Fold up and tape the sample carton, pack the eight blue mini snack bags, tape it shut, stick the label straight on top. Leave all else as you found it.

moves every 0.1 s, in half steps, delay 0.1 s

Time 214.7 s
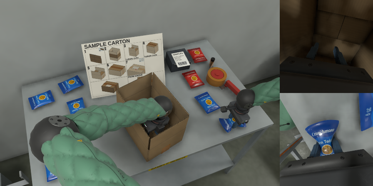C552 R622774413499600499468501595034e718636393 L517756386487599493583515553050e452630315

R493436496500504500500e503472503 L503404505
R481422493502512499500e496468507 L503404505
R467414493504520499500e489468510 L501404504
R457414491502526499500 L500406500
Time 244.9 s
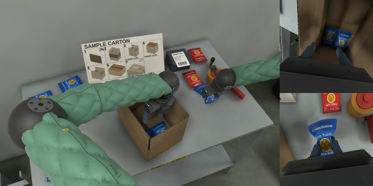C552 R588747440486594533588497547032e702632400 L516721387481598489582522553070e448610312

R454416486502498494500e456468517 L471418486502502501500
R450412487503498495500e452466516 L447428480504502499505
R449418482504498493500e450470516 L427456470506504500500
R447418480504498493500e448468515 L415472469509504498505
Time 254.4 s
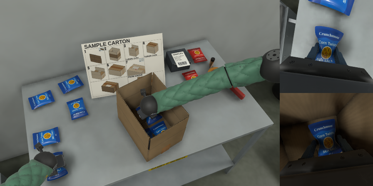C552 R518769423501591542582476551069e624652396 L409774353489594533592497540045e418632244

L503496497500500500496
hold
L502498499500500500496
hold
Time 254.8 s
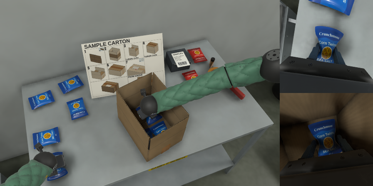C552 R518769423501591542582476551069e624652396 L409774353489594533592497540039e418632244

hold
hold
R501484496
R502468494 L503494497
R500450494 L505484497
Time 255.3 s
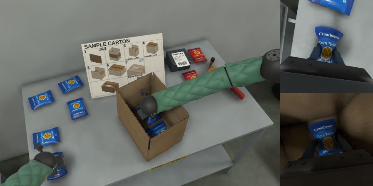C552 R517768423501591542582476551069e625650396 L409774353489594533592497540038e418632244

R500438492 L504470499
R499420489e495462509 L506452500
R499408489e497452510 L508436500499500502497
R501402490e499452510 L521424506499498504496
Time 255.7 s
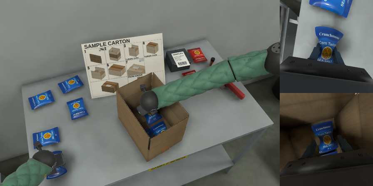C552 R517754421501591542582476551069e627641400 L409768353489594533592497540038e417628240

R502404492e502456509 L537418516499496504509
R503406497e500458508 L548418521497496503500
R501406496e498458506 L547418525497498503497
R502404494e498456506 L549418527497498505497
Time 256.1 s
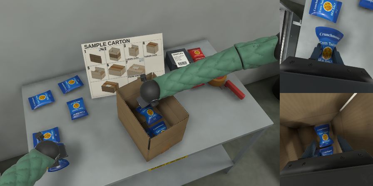C552 R517735420500591542582476551069e631630402 L416751356486594532591500542038e417622238

R502404492e501454504 L550420528497496505500
R506402493 L552420529497496505497
R512402495 L548420529497496505500
R531412492498502501500 L552424530497496505500
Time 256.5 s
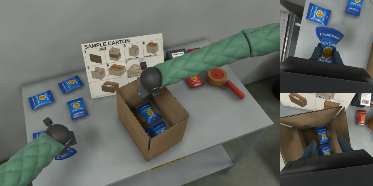C552 R517715419501591542582476551069e635618404 L425736362481594529590504544033e417617240

R553424487497504503500 L553424533498496506509e506478547
R575446489497504505500 L559428534498498506500e508476556
R588466488495504505500 L561430535497498505497e511478559
R594486490495504503500e577494506 L565440536497496505500e512484563
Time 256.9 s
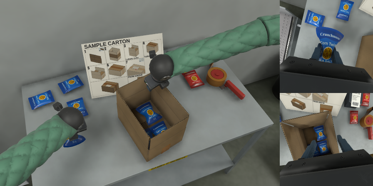C552 R528702417499592540584479550069e650612407 L436721369477593527588508546033e418611247

R596494490495504503500e578498504 L568446539497496503500e516484573
R594502488495504505500e580506503 L570454541497496503500e519486577
R594504488495504505503 L573458546497498503500e523486585
R597508487493504504500 L578466548497498505500e527490592
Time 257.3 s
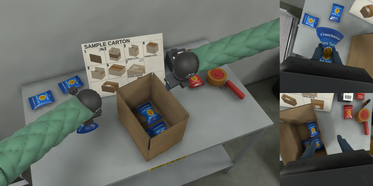C552 R547701415497593537586484548069e670611407 L450711378474593525587512548029e421607260

R597506487493504504497 L580468550498498506500e532492596
R597502487495506505497 L584472549499496504500e536492597
R600510483495506505500e589514484 L585480547499496504500
R597504485495506505497e590506481 L585476547499498504500
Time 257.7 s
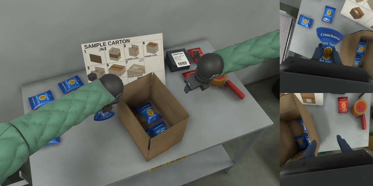C552 R567704412495594533588489546069e691612404 L466706388471593523585515550029e427604277

R593508484492506506500e591510477 L581480544497498503500
R594514482492506506500e590518472 L581490545497498503500
R591512483492506506497e591516469 L583490547499498504500
R579512484492506506500e576512471 L581498544499498504500
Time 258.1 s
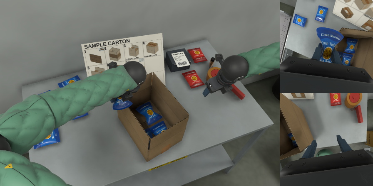C552 R586706409492595529590495543063e711614398 L483703398468592521584518551029e435603294

R566510487495504505497 L579504546499498504500
R548508490495504503500 L570528539499498504500
R533502492497502503497 L559548536499498504500
R516498494 L539574523499498502500
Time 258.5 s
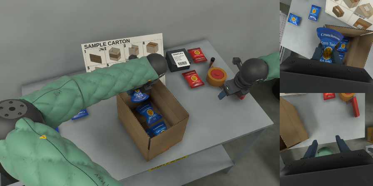C552 R599708407489596525592500540057e723615393 L499706407465592519583521552029e446607309

R505498495500500500497 L522588512
L504592501
R497496495500500500497 L497594497e523562523
R497496495500500500500 L495590497e525556523
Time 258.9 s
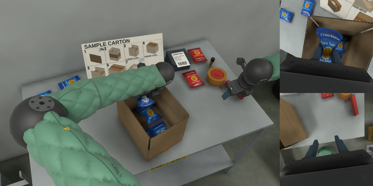C552 R600709407489596525592500540051e725615392 L503724411464591519582522552029e451619315

R499496496500500500497 L496590499
R501498498 L497594497
R501498498500500500497 L494596498
R499498498 L492594498e531566516
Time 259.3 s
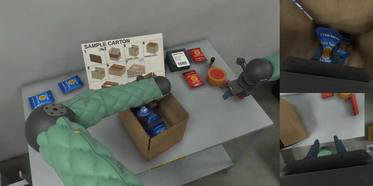C552 R600709407489596525592501540045e725615392 L502744411464591519582522552029e454630317

R497496497500500500497 L488590497e531562516
L490574497e527554514
R499498496500500500497 L491566495e526554511
L492544500
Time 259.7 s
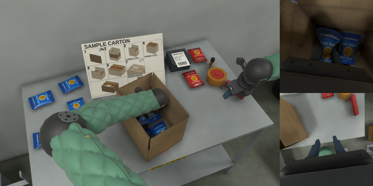C552 R600709407489596524592501540039e725615392 L500762411464591519582522552029e458640319

R501498496500500500497 L494532498
L498514499
R499498498501500498497 L498502499
R499496498
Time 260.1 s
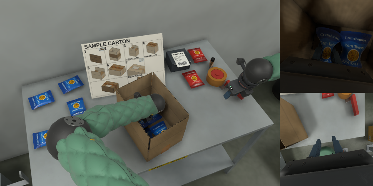C552 R600709407489596524592501540033e724615392 L499768411464591519582522552029e459643319

R499496498500500500497
R499496496
hold
R497498495
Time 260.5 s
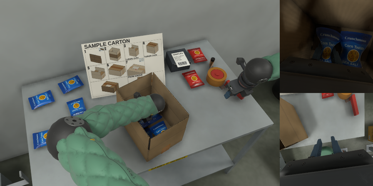C552 R600709407489596524592501540030e724615392 L499768411464591519582521552029e459643319

R495498495 L497498497
hold
L497498497
hold
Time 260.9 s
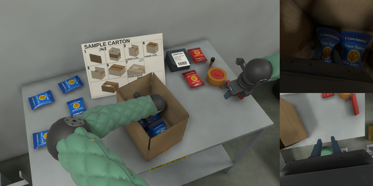C552 R600709407489596524592501540030e724615393 L499769411464591519582521552029e459643319

hold
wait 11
L499498498500500500540
L499500498500500500540
L501500498500500500540
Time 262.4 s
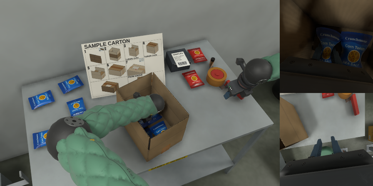C552 R600709407489596524592501540030e724615393 L498769411464591519582522552029e459643319

L501498496500500500540
L501496496500500500520
hold
hold
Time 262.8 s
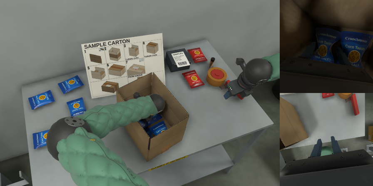C552 R600709407489596524592501540030e724615393 L499769411464591519582522552070e459643319

hold
hold
hold
hold
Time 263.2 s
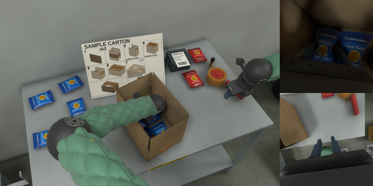C552 R600709407489596524592501540030e724615393 L499769411464591519582522552070e459643319

hold
hold
L501484498
L502470499
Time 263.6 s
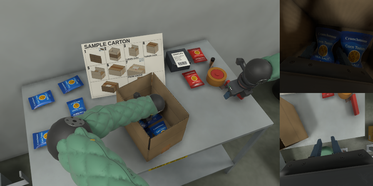C552 R600709407489596524592501540030e724615393 L499768411464591519582522552070e459643319

L504454499
L505440497
L507422496e495462505
L510408494e493452504
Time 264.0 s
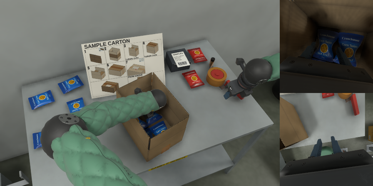C552 R600709407489596524592501540030e724615393 L500757411464591519582522552070e456636318

L511402499e493450504
L507404498e493454502
L502406499
L501402498
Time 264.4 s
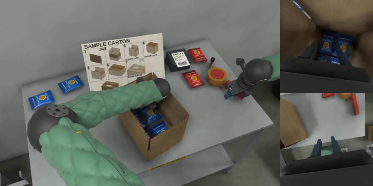C552 R600709407489596524592501540030e724615393 L502737411464591519582522552070e452624316

L503406497
L503404497500500500504e496456499
L499404498500498500500e495454497
Re493506504 L488406497501494498504e492456492
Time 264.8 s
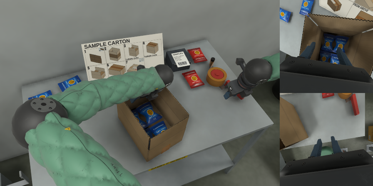C552 R600709407489596524592501540030e724615393 L502718411464591519582521553074e449613314

L466422489499488496500
L440432484502482494505
L421456479502478492500
L414476475502474492505
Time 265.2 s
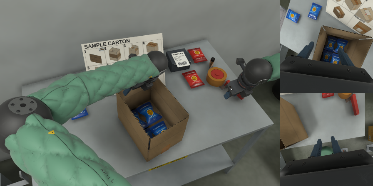C552 R600709407489596524592501540030e724615393 L492704409466593516576518562080e442607305

L409492476502472492500e473508462
L407502475503472490505e473512462
L411508478503474490500
L409510478502474492505
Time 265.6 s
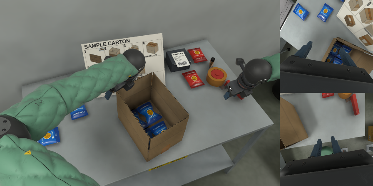C552 R600708407489596524592501540030e724614393 L473704404469594511564512576090e435607294

L411518476502474492500
L411514476502472492505
L411518476502472492500e486522476
L409520478503474490504e489520480
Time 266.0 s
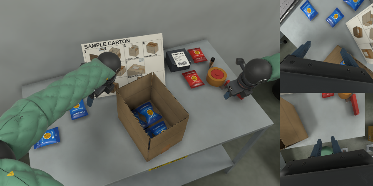C552 R600709407489596524592501540030e724615393 L455709400473596506549508587100e430611285

L408522480503472490500
L412524481502472492503
R501498496 L418534480502472492500
L422540481505472491500
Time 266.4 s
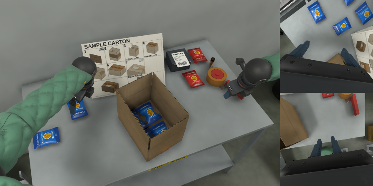C552 R600709407489596524592501540030e724616392 L437715396478598503531504595107e427616278

L426546482505472491500
L424554482502472492503
L430556483502472492500e509538513
L436556483502472492500
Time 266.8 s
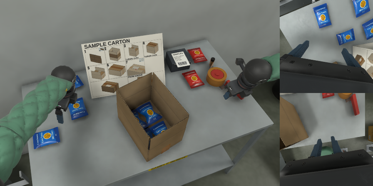C552 R599709406489596524592500540030e724616392 L422726393485599501511501599110e426622275

L441558482504472493500
L443562483504472493500
L444566483505472491500
L446570484503474490500
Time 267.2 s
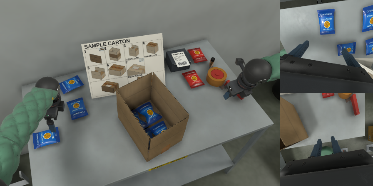C552 R599709406489596524592500540030e724616392 L410739389491600501491498600110e427630275

L444572483502474492500
L445568487502474492500
L451558489503476495500
L457546491503480495500
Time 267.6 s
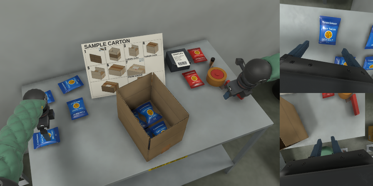C552 R599709406489596524592500540030e724616392 L398755387497600501472498596110e430641278

L471530492503486497500
L481522493501488498500
L493508496
hold
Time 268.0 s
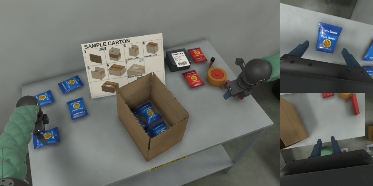C552 R599709406489596524592500540030e724616392 L393760386499600501464498593110e432645280

hold
hold
L501502498
L501510498
L499518498
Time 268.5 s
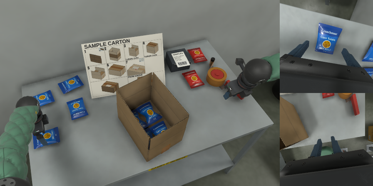C552 R599709406489596524592500540030e724616392 L393761386499600501465498593110e432646280

L498524499500500500496
L498534499
L498538499
L497536497
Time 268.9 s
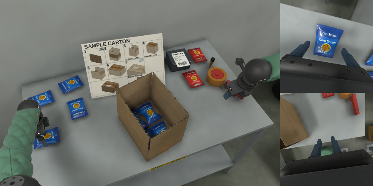C552 R599709406489596524592500540030e724616392 L392769386499600501465499593106e436651284

L498528499502498501500
L498520499
L501514498500500500503
L504504499
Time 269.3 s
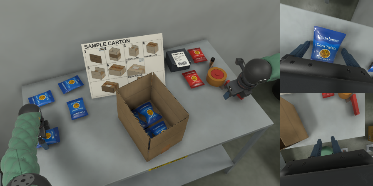C552 R599709406489596524592500540030e724616392 L391775386499600502464498593106e438656286

L502498499
L501494496501500502495
hold
hold
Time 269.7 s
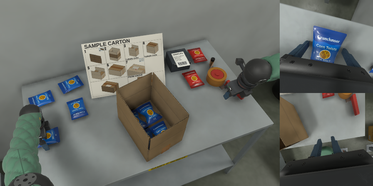C552 R599709406489596524592500540030e724616392 L391775386499600502464498593104e438656286

hold
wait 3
L504494499
hold
L504494499
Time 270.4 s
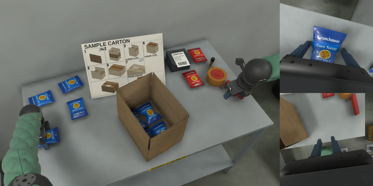C552 R599709406489596524592500540030e724616392 L391775386499600502464498593104e438656286

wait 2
L502494499500500500460
L502494499500500500460
L502494499500500500460
L503496497500500500460
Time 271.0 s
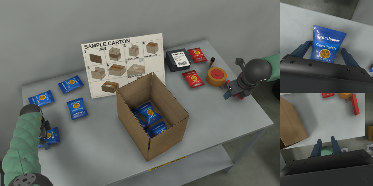C552 R599709406489596524592500540030e724616392 L391775387499600502464498593083e439656286

L503496497500500500490
L503496497500500500490
L502494499500500500490
L502494499500500500490
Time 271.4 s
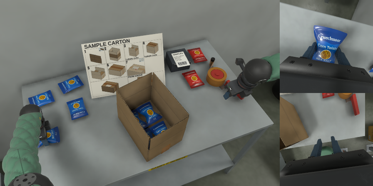C552 R599709406489596524592500540030e724616392 L392775386499600502464498593063e439656286

L502494499500500500490
L503494497499500502490
hold
L501494498500500500497
